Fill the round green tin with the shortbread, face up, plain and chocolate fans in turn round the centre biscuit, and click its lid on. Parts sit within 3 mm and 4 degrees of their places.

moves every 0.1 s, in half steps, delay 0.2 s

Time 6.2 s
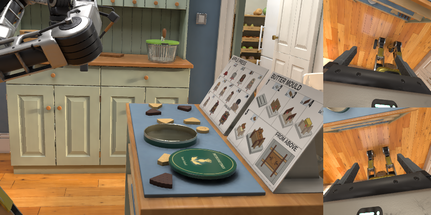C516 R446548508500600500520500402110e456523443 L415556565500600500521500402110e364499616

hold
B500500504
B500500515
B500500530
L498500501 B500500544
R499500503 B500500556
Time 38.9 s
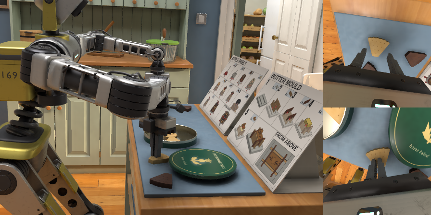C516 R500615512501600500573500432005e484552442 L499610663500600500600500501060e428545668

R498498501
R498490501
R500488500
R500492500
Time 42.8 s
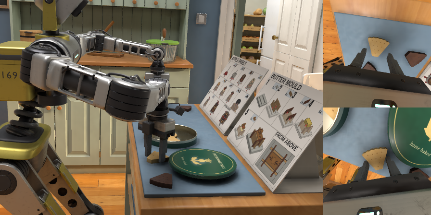C516 R500615510500600500573500431049e483552441 L499610663500600500600500501060e428545668

R507464512500504500500
R515476528500510500500e520484528
R525484551500520500500e530488545
R534488569500526500500e538492564
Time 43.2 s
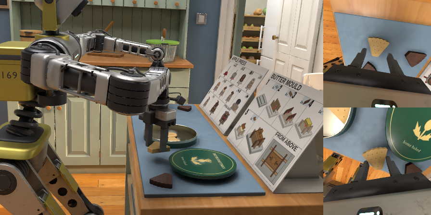C516 R500608511500600500572500431049e484549441 L499610663500600500600500501060e428545668

R542492582500532500500
R549496590502534499500
R549498594502536499500
R549500594502536499500
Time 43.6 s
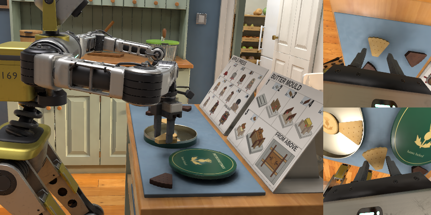C516 R508605527500600500556500417049e493548460 L499610663500600500600500501060e428545668

R550502596502536499500
R549504594502536499500
R543508584501532497500
R537512571501526497500
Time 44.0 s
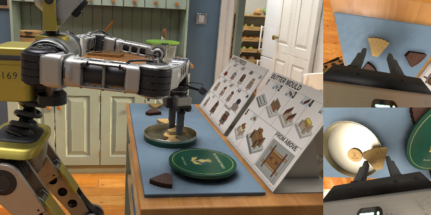C516 R519605547499600500532500405049e497548481 L499610663500600500600500501060e428545668

R527514551502520499500
R518514533502514499500
R511510517
R505506508500502500500
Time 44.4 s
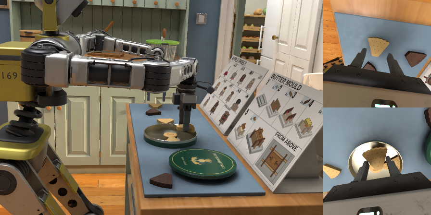C516 R526607561500600500514500401049e496550496 L499610663500600500600500501060e428545668

R504502502500502500500
hold
hold
hold
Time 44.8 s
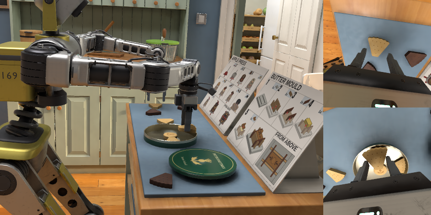C516 R527608562500600500512500401049e496550497 L499610663500600500600500501060e428545668

hold
R500512500
R501524502
R501530502
R500528500
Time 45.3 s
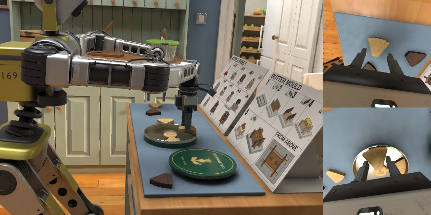C516 R527611562500600500512500401049e496551497 L499610663500600500600500501060e428545668

R499522498
R500514500
hold
R500502500
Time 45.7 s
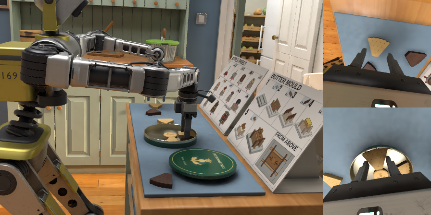C516 R527616563500600500512500401049e495554498 L499610663500600500600500501060e428545668

hold
hold
R500500500500500500514
R500500500500500500511
hold
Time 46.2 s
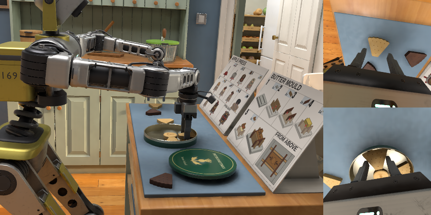C516 R527616563500600500512500401062e495554498 L499610663500600500600500501060e428545668

hold
R500492500
R500478500
R501462490500504500500
R501450476500508500500
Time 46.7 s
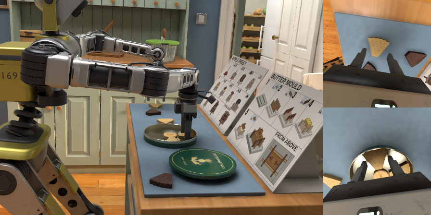C516 R527615563500600500512500401060e496553498 L499610663500600500600500501060e428545668

R502450454500516500500
R503458432500526500500
R503470411498532501500
R505482398498536501500
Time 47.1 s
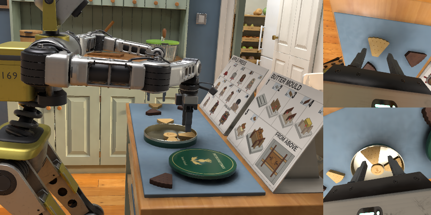C516 R527606558501600501506501400060e497549492 L499610663500600500600500501060e428545668

R504492394500540500500
R504498394501540502500
R504500394501540502500
R503500392498540501500
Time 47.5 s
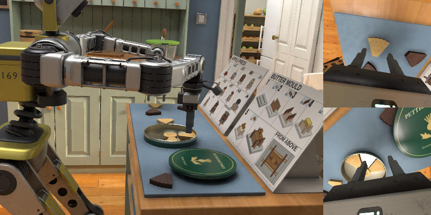C516 R528601534501600500476501403060e495547467 L499610663500600500600500501060e428545668

R502500390498540501500
R501500393498540501500
R501502400500538500500
R503502414500532500500
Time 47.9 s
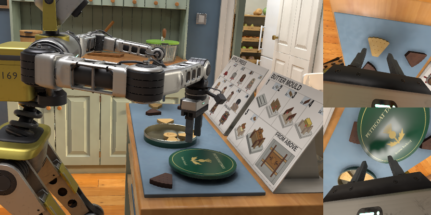C516 R529601511500600500448500414060e488547448 L499610663500600500600500501060e428545668

R503502432500526500500
R502500454498518501500
R501500471498510501500
R502500485500506500500
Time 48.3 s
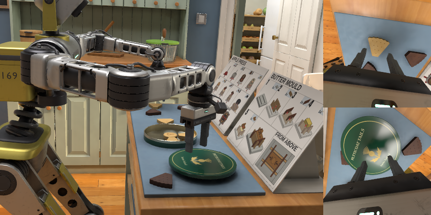C516 R529602494501600500431501428060e482547439 L499610663500600500600500501060e428545668

R502500492
R501500497
hold
hold
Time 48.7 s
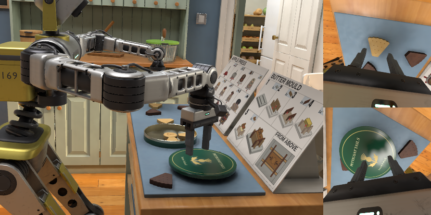C516 R529602491500600500428501431060e481547437 L499610663500600500600500501060e428545668

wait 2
L498514501
L498526501500502500500e506498501
L498530501
L498526501
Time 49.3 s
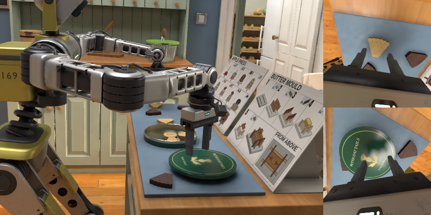C516 R529602491501600500428500431060e481547437 L499612663500600500600500501060e428546668

L498520501
L500512500
hold
hold
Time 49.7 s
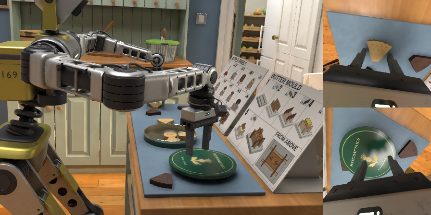C516 R529602491500600500428500431060e481547437 L499617663500600500600500501060e429546668

hold
L500500500500500500485
hold
hold
hold
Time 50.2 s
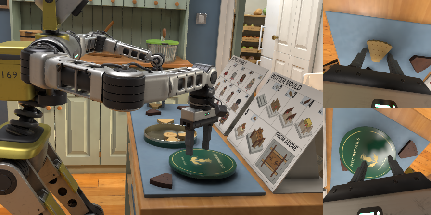C516 R529602491501600500428500431060e481547437 L499617663500600500600500500049e429546668

L500492500
L500480500
L502466492
L503458475
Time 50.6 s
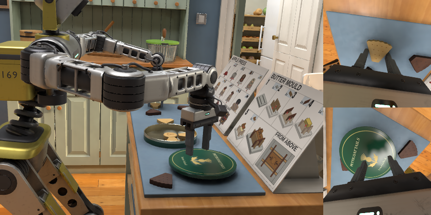C516 R529602491501600500428500431060e481547437 L499615663500600500600500500049e428546668

L505458452501498502500
L511464427501496502500
L514476406498496501500
Re502500499 L515486392498496501500e543490490
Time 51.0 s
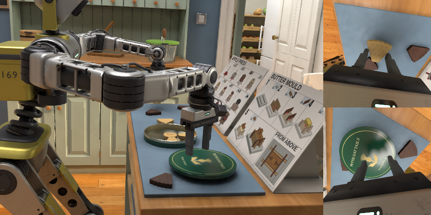C516 R529602491501600500428500431060e481547437 L500607654500600501600500502049e430544667

L516494386500496500500e550488485
L517498383500496500500
L514502383498496501500
L514502383498496501500
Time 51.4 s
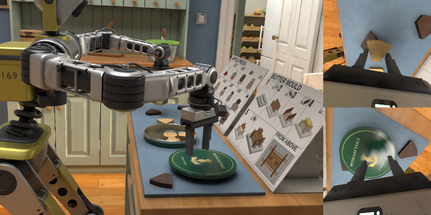C516 R529602491501600500428500431060e481547437 L503605633500600501600500505049e437543665

L514500383499496498500
L517500383499496498500
L517502383500496500500e578492444
L517504383500496500500e579490434
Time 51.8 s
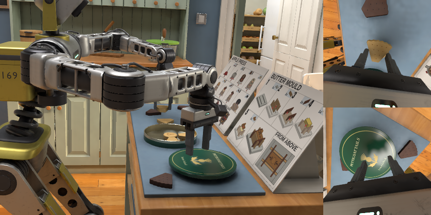C516 R529602491501600500428500431060e481547437 L507605605500600501600500508049e456542656

L516506391499496498500
L516510405497496499500
L511512427
L508512448500498500500
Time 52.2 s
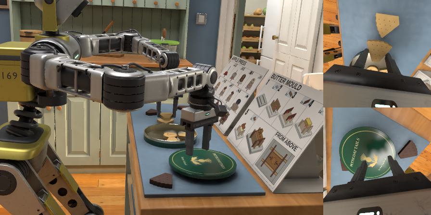C516 R529602491500600500428500431060e481547437 L510606584500600501599500511049e469541645

L504508469
L504506483
L503504493
L501502497
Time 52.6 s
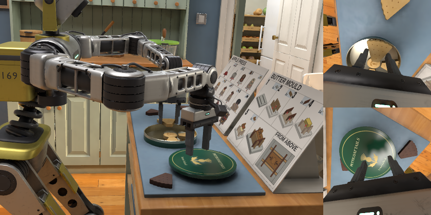C516 R529602491501600500428500431060e481547437 L511608575499600501599501512049e476543637

hold
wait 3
L500510500
L500522500
L500530500
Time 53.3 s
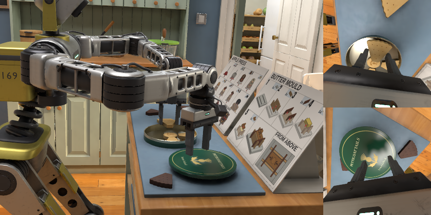C516 R529602491501600500428500431060e481547437 L512609574500600500599500512049e476543636

L500528500
L499522498
L499514498
hold
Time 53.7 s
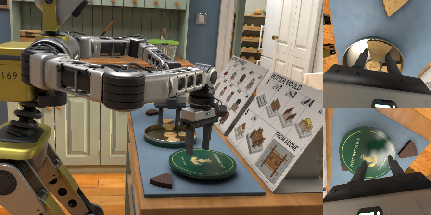C516 R529602491501600500428500431060e481547437 L512615574499600500599501512049e477546635

hold
hold
L500500500500500500514
L500500500500500500511
hold
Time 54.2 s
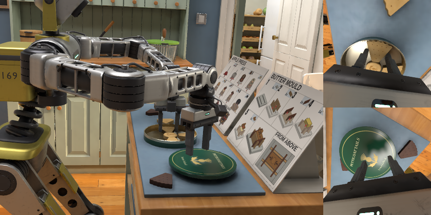C516 R529602491501600500428500431060e481547437 L512616574499600500599501512049e477547635

hold
L500492500
L500478500
L496466509500504500500
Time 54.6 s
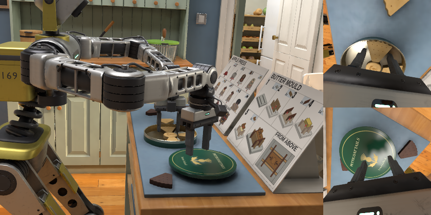C516 R529602491501600500428500431060e481547437 L512616574499600500599500512060e477547635

L493462526500510500500
L488466548500518500500
L483474572500528500500
L477484592500538500500
